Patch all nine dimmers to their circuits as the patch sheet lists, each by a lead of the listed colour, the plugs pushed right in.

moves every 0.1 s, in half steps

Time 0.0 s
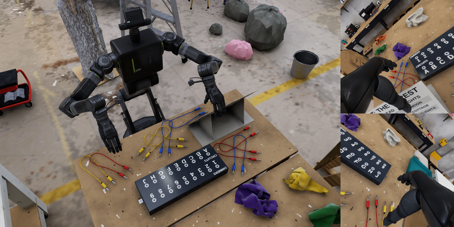C551 R420767424500600500549500413096t515488623i521606624m504606625r487607622l472604602e352762479 L547764471500600500451500587096t515512623i521394624m504394625r487393622l472396602e557757556

R500498504 L500498504
L503482510499506494500
L504456518501516486500
L510444539500524480500
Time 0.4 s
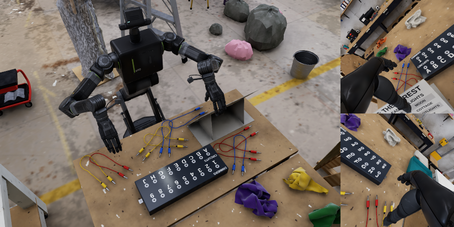C551 R420767424500600500549500413096t515488623i521606624m504606625r487607622l472604602e352762479 L547759473506600500458503591096t515512623i521394624m504394625r487393622l472396602e558755557

L517454565499528476500
L523470584501528474500
R502496504 L526480592501528474500
L524486592501528474500
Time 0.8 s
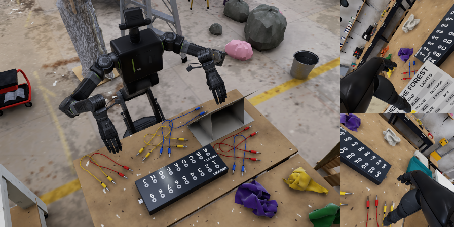C551 R420767425500600500549500413096t515488623i521606624m504606625r487607622l472604602e352762479 L552753489524597497477509597096t515512623i521394624m504394625r487393622l472396602e565753568

L524490592501530474500
L524490590501530474500
L524490590501530474500
L524490592503528476500
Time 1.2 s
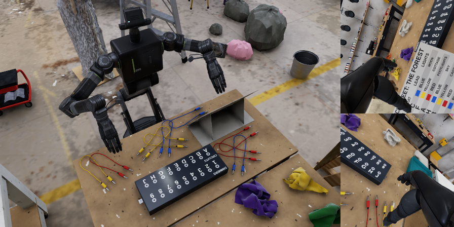C551 R420767424500600500549500413096t515488623i521606624m504606625r487607622l472604602e352762479 L558751507541591491500510599096t515512623i521394624m504394625r487393622l472396602e571754588

L524488592503528476500
L526488592501528474500
L526488592501530474500
L524486592501530474500
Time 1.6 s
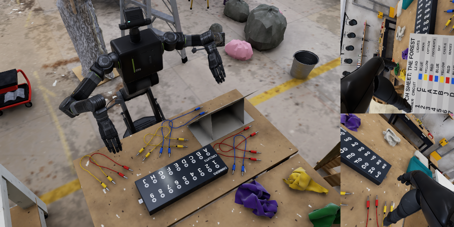C551 R420767425500600500549500413096t515488623i521606624m504606625r487607622l472604602e352762479 L563749525555582482522507597096t515512623i521394624m504394625r487393622l472396602e571751613

L522484590501528476500
L522480590501528476500
L523478586502526478500e414412660
L517480565500518484500e425438612
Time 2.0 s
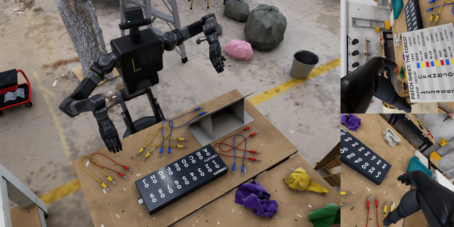C551 R420767425500600500549500413096t515488623i521606624m504606625r487607622l472604602e352762479 L568745542564572471540501591096t515512623i521394624m504394625r487393622l472396602e559737646

L509490531499508492500
hold
hold
hold
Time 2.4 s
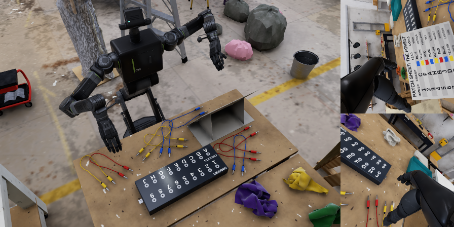C551 R420767425500600500548500413096t515488623i521606624m504606625r487607622l472604602e352762479 L568744544564570470543500591096t515512623i521394624m504394625r487393622l472396602e554734652

hold
hold
L500496502
hold
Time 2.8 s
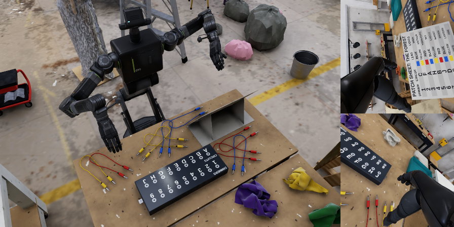C551 R420767425500600500549500413096t515488623i521606624m504606625r487607622l472604602e352762479 L568744544564570470542500591096t515512623i521394624m504394625r487393622l472396602e554734652

L500498500
hold
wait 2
R500492500e492484503 L500492500e498490502
R500478500e485456506 L500478500e493468507
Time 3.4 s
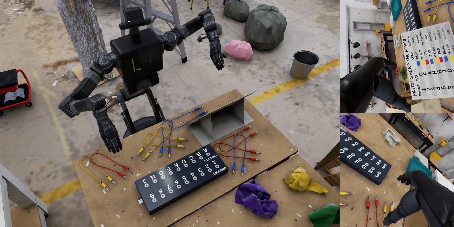C551 R420766425500600500549500413096t515488623i521606624m504606625r487607622l472604602e352761479 L568743544564570470542500591096t515512623i521394624m504394625r487393622l472396602e554733652

R498460500e483436506 L500460500e493450507
R498450500e488436505 L498450500e496448502
R500452500e492440505 L500452498e498448502
R502458498e492444505 L500458498e494444505
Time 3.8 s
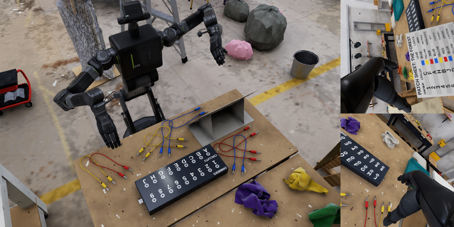C551 R420757425500600500549500413096t515488623i521606624m504606625r487607622l472604602e349749480 L568734545564570470542500591096t515512623i521394624m504394625r487393622l472396602e553723653

R502470498e491448507 L502468498e491444509
R500486498e491466507 Le491460509
hold
hold
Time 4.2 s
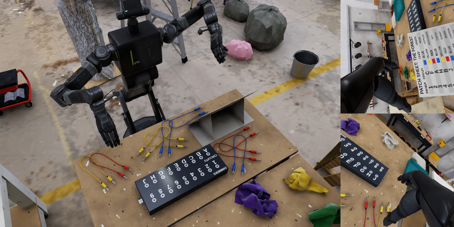C551 R420754425500600500548500413096t515488623i521606624m504606625r487607622l472604602e347741481 L568731544564570470542500591096t515512623i521394624m504394625r487393622l472396602e552715654

hold
hold
hold
B503501497
B511503488
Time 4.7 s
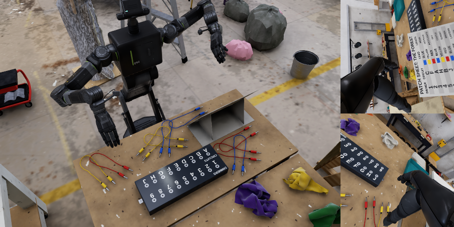C551 R420754425500600500548500412096t515488623i521606624m504606625r487607622l472604602e348742481 L568731544564570470543500590096t515512623i521394624m504394625r487393622l472396602e552715654

B523506475
B536509462
B547512451
B554513443
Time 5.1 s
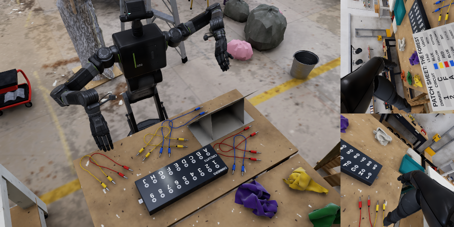C551 R413754417500600500539500408096t515488623i521606624m504606625r487607622l472604602e348742480 L573731521561570463552500586096t515512623i521394624m504394625r487393622l472396602e570716630

B560514437
B561514435
B560514436
B557513439
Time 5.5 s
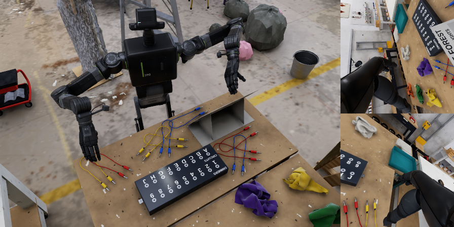C551 R402754405500600500521500402096t515488623i521606624m504606625r487607622l472604602e348741479 L578731476553571453567500575096t515512623i521394624m504394625r487393622l472396602e593715586

B550512446
B540510457
B530508468
B518505481
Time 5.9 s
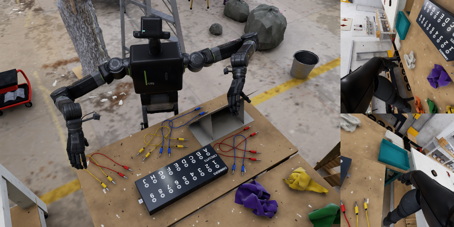C551 R391755396500600501508501400096t515488623i521606624m504606625r487607622l472604602e347741479 L576731443546571446576500565096t515512623i521394624m504394625r487393622l472396602e605715552

hold
hold
hold
hold
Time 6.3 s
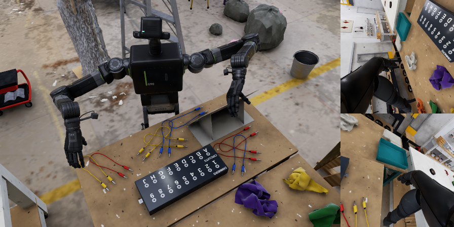C551 R389754398500600500507500400096t515488623i521606624m504606625r487607622l472604602e347741479 L574730443546570445577500564096t515512623i521394624m504394625r487393622l472396602e606715549

hold
hold
hold
hold
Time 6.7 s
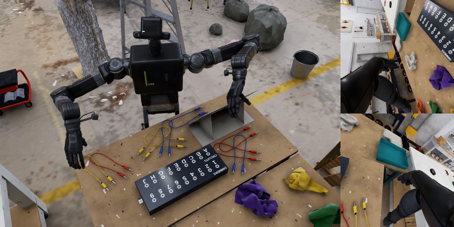C551 R390754397500600500507500400096t515488623i521606624m504606625r487607622l472604602e348742478 L575731442545571446577500564096t515512623i521394624m504394625r487393622l472396602e606715549

hold
hold
Ri498500500m500487500r500495501
Ri496500500m500461491r500472499l501485506
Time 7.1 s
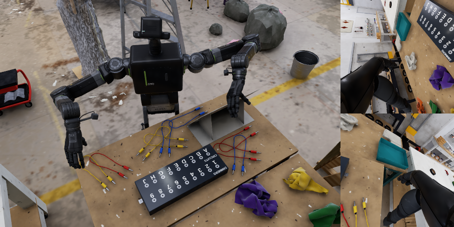C551 R390754397500600500507500400096t515488623i521606624m504603625r487606622l472604602e348742478 L575731442545570446577500564096t515512623i521394624m504394625r487393622l472396602e606715549

Ri495500500m501444468r501440477l505454502
Rm502455454r502443452l507437477
Ri498500500m502479461r505469448l506455454
Rm501495480r502494470l504484459
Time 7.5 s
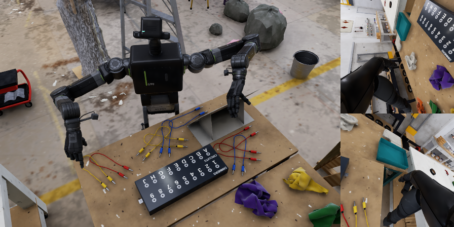C551 R390754397500600500507500400071t515488623i516604624m506544581r490540577l478539581e348742478 L575731442545570446577500564096t515512623i521394624m504394625r487393622l472396602e606715549

Rr500500490l500500480
Rr500500498l500501494
Rr500500498l501500497
R504500500500500498500
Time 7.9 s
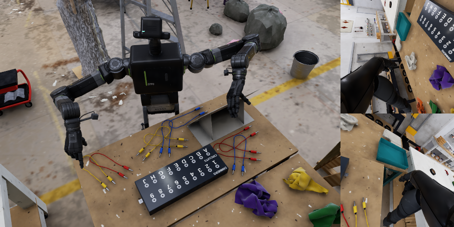C551 R390754397500600500507500400072t515488623i515606624m506544575r490540566l479539560e348742478 L575731442545570446577500564096t515512623i521394624m504394625r487393622l472396602e606715549

R512502499499500492500
R522504498501500486500
R532506497502500480500e500502500
R542504498501500472500e498498502
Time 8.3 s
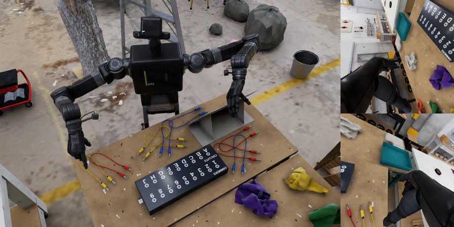C551 R395755397511599501507500400072t515488623i515606624m506544575r490540566l479539559e348742478 L575731442546570446577500564096t515512623i521394624m504394625r487393622l472396602e606715549

R552504499502500466500e498504504
R560502500504500457500e498504504
R568498499507502451500e498508504
R572494500510506443500e498508504
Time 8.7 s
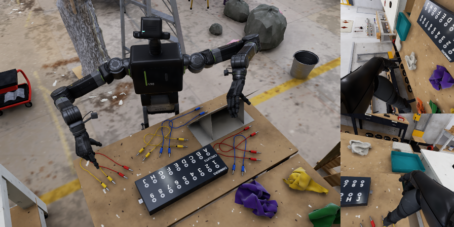C551 R409755397540591504506501400072t515488623i515606624m506544575r490540566l479539559e348743479 L575731442546570446577500564096t515512623i521394624m504394625r487393622l472396602e606715549

R577486502513508436500e499512506
R575476504517512430500e497510508
R573466502522514421500e497510508
R564458499527518415500e497508508
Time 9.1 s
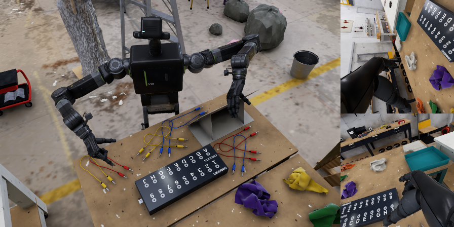C551 R426749397580559509501513401072t515488623i515606624m506544575r490540566l479539559e347745480 L575731442545571446577500564096t515512623i521394624m504394625r487393622l472396602e606715549

R551446491535522410500e497514510
R537440484540524407500e499514508
R519436474546526403500e499514508
R496436466550530400500e495510513
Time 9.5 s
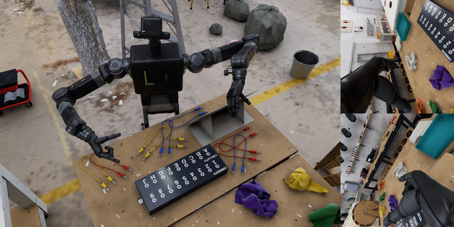C551 R433734393600496500502542409072t515488623i515606624m506544575r490540566l479539559e347747481 L575731442545570446577500564096t515512623i521394624m504394625r487393622l472396602e606715549

R475438458552532400500e495504511
R455444454554532400500e493502513
R439450452552532402500e493500513
R429458455552532406500e493494511
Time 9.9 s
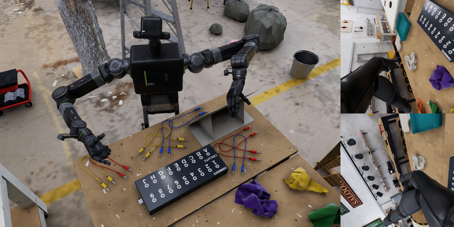C551 R422721383572439467521565427072t515488623i515606624m506544575r490540566l479539559e346748484 L575731442545570446577500564096t515512623i521394624m504394625r487393622l472396602e606715549

R426464462549530410500
R425468472545528415500
R428474482542526423500e490484515
R435478493543524431500e490480515
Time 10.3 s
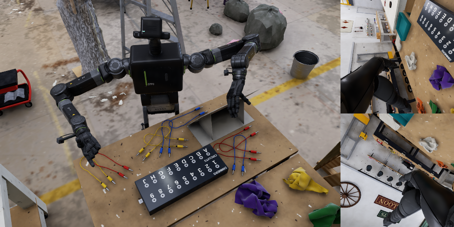C551 R406714376523427435548566442072t515488623i515606624m506544575r490540566l479539559e344745486 L575731442545570446577500564096t515512623i521394624m504394625r487393622l472396602e606715549

R446490502544520437500e488476517
R455498511542518441500e488472517
R459508516544518445500e488476519
R466522518547516451500e492478515
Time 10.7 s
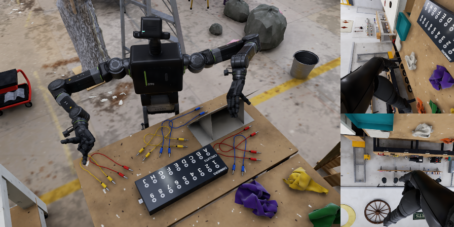C551 R395716378487449415567559455072t515488623i515606624m506544575r490540566l479539559e342740490 L575731442546570446577500564096t515512623i521394624m504394625r487393622l472396602e606715549

R470536521551516452500e492480515
R476550523553514452500e493480513
R481558526553514452500
R485562528553512454500
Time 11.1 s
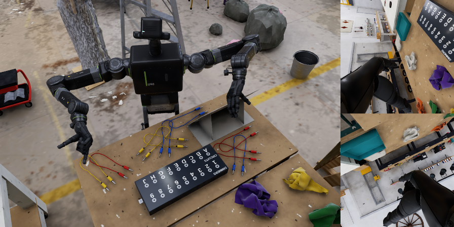C551 R390728383468491406581549468072t515488623i515606624m506544575r490540566l479539559e340736493 L575731442545570446577500564096t515512623i521394624m504394625r487393622l472396602e606716548

R489566531555512454500
R494562535554512456500
R500558538554512456500
R504552540552510458500
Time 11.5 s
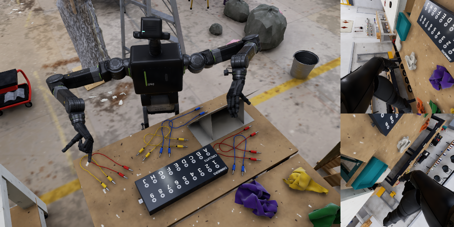C551 R388743390465536414591533476072t515488623i515606624m506544575r490540566l479539559e339735495 L575731442545570446577500564096t515512623i521394624m504394625r487393622l472396602e606716548

R510546541550508461500
R513538543545508465500
R515530543543506467500
R517524542539504472500
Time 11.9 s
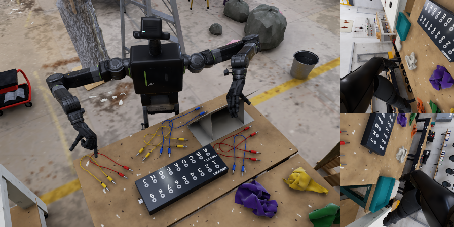C551 R391751400474568432596517480072t515488623i515606624m506544575r490540566l479539559e339734496 L575731442545570446577500564096t515512623i521394624m504394625r487393622l472396602e606716548

R518518540535502474500
R518512536534502476500
R516506533530502479500
R515502529524502483500
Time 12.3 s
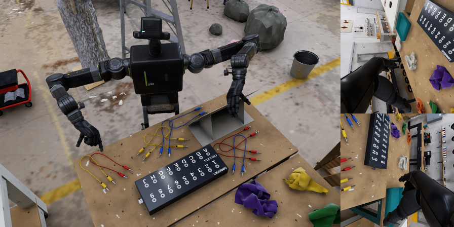C551 R395754408485585449598506481072t515488623i515606624m506544575r490540566l479539559e339734496 L575731442545570446577500564096t515512623i521394624m504394625r487393622l472396602e606716548

R513502525521500486500
R510500519515500488500
R506500515511500491500
R503500510508500495500
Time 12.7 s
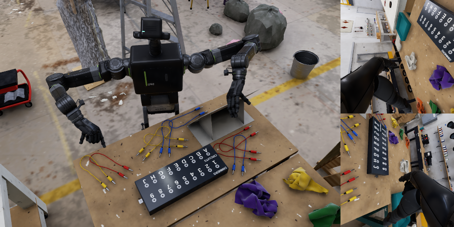C551 R397755413491590457598500481072t515488623i515606624m506544575r490540566l479539559e339734496 L575731442546570446577500564096t515512623i521394624m504394625r487393622l472396602e606716548

R502500504
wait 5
R500498498
hold
hold
R500502498502502498500
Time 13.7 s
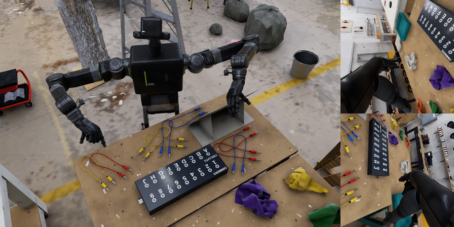C551 R397754413492590458598500481072t515488623i515606624m506544575r490540566l479539559e339734496 L575731442546570446577500564096t515512623i521394624m504394625r487393622l472396602e606716548

R499518494503514492500t500506502i500495502
R497536492504526485500t500511502i500489502
R495548492506532481500t500511501i500489501
R493548491506534481500t500510499i500488496
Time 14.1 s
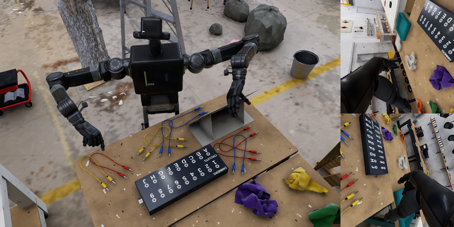C551 R397761412494592462594493467056t515498625i515595626m506544575r490540566l479539559e338734500 L575731442545570446577500564096t515512623i521394624m504394625r487393622l472396602e606716548

R495548490508534481500t500508495i500490491
R495548490506534481500t500510490i500488484
R497548490506534479500t501512483i501489486
R497548492506534479500t500510487i501490492
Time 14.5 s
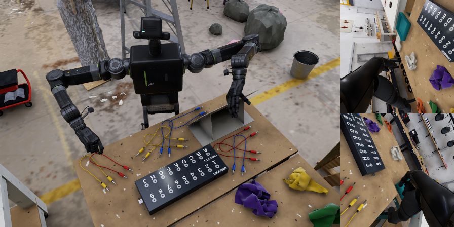C551 R396771410498595468582483445034t516512615i516578610m506544575r490540566l479539559e337735503 L575731442545570446577500564096t515512623i521394624m504394625r487393622l472396602e606716548

R495548492506534481500t500511492i501491498
R495548490506534481500t500504498i500499499
R495548490506534481500t501509497i501493497m500500498r500500498l500500499
R495548490506534481500t500502500i500498500m500500499r499500500l500500501
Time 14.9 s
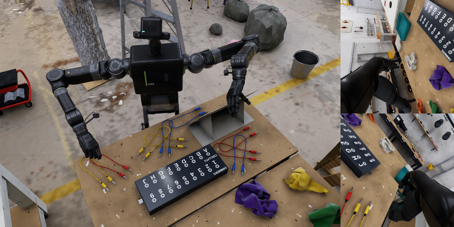C551 R396781409504596472563476426021t516521607i517571607m506544574r490540565l479539559e337735505 L575731442545570446577500564096t515512623i521394624m504394625r487393622l472396602e606716548

R495546490506534481500t500502500i500498501m500500501r500500501l500500501
R497548490508536481500t501500500m500500501r500500501
R497548490508536479500t501503499i501495499m500500499r500500499l500500499
R495548490506534479500t501509497i502489496m500500497r500500497l501500497
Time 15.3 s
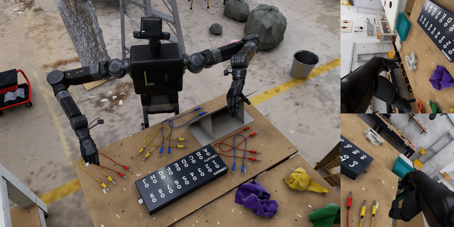C551 R395790407511596475540473412017t517524606i517568608m506544574r490540566l479539560e337737504 L575731442545570446577500564096t515512623i521394624m504394625r487393622l472396602e606716548

R495548492506534481500t500501500i500499500m500500501r500500501l501500500
R495548492506534481500t500498501i499505501m500500502r500500501l500500501
R495548490506536481500i499507502
R495548490506536481500
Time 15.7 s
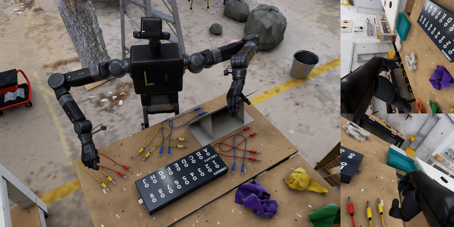C551 R394800406518595476514473405015t517526606i517568607m506543574r490540566l479539560e338741503 L575731442545570446577500564096t515512623i521394624m504394625r487393622l472396602e606716548

R495548490506534481500
R495548490506534481500
R495548490508536481500e508524485
R495548490508536479500e510528485
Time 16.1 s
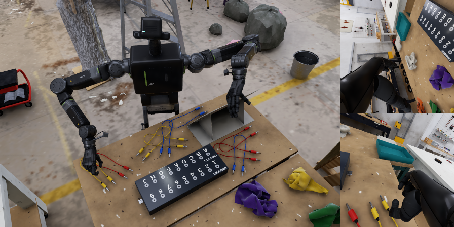C551 R394810405525594475488478403016t517525606i517569608m506543575r490540566l478539560e339747500 L575731442545570446577500564096t515512623i521394624m504394625r487393622l472396602e606716548

R495546490506534479500
R495550492506534481500
R495548490506536481500
R495548490508534481500
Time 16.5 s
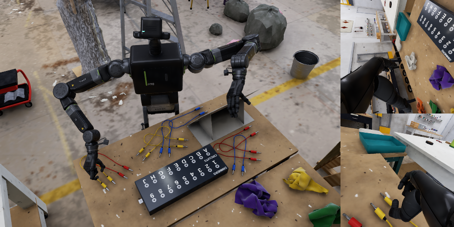C551 R393820403531591472462486409016t517525606i517569608m506543575r490540566l479539560e342754498 L575731442546570446577500564096t515512623i521394624m504394625r487393622l472396602e606715548

R495548490508534481500
R495548490506534481500
R493550489506532483500
R491550487506530485500
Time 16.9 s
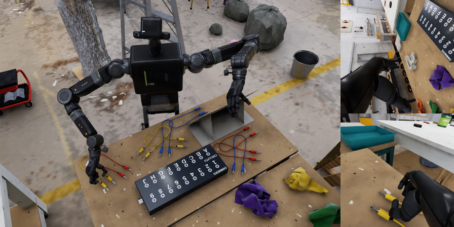C551 R392830401536588469441496420016t517525606i517569608m506543575r490540566l479539560e345762496 L575731442545570446577500564096t515512623i521394624m504394625r487393622l472396602e606715548

R495530488503520490500
hold
R500500498
hold
R500500500
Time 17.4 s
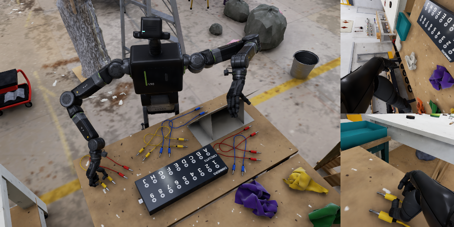C551 R391834399538586467434500425016t517525606i517569608m506543575r490540566l479539560e347766495 L575731442545570446577500564096t515512623i521394624m504394625r487393622l472396602e606715548

R500506496
R501518488
R502528484
R503530490
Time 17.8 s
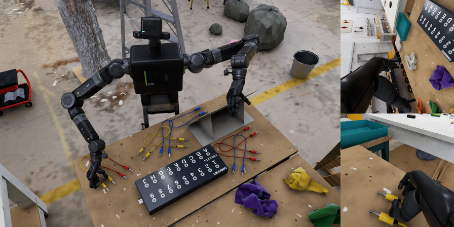C551 R391837397538587467434500425016t517525606i517569608m506543575r490540566l479539560e349768494 L575731442545570446577500564096t515512623i521394624m504394625r487393622l472396602e606715548

R500524496
R498514498
R496510496
R496512496
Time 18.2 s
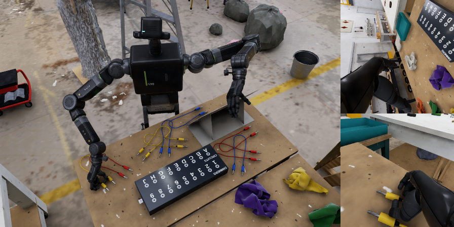C551 R391841397538587467434500425016t517525606i517569608m506543575r490540566l479539560e351770493 L575731442545570446577500564096t515512623i521394624m504394625r487393622l472396602e606715548

R498510496
hold
R500502498
hold
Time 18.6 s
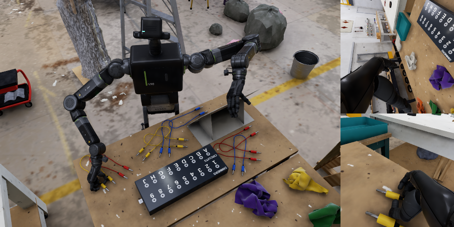C551 R391842396538587467434500425016t517525606i517569608m506543575r490540566l479539560e351771493 L575731442545570446577500564096t515512623i521394624m504394625r487393622l472396602e606715548

hold
hold
Rt500503500i500497500
Rt500505500i500495500
hold
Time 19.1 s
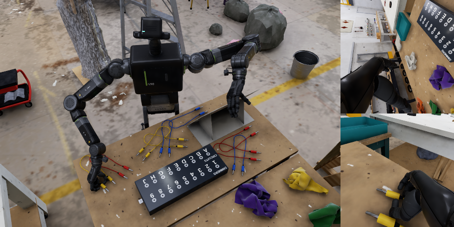C551 R391843396538587467434500425013t517527606i517567608m506543575r490540566l479539560e351771493 L575731442545570446577500564096t515512623i521394624m504394625r487393622l472396602e606715548

Ri501495500
Ri501495500
Rt500501500i501495500
Rt500502500i500495500
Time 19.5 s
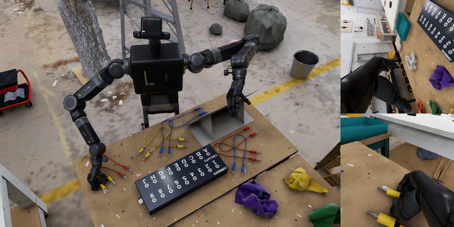C551 R391843396538587467434500425007t517530606i518561608m506543574r490540566l479539560e351771493 L575731442545570446577500564096t515512623i521394624m504394625r487393622l472396602e606715548

Rt500503500i500495500
Rt500499500i500499500
Rt501506497i501494496m500500498r500500499l500500499
Rt502513493i503488492m500500497r500500497l501500497
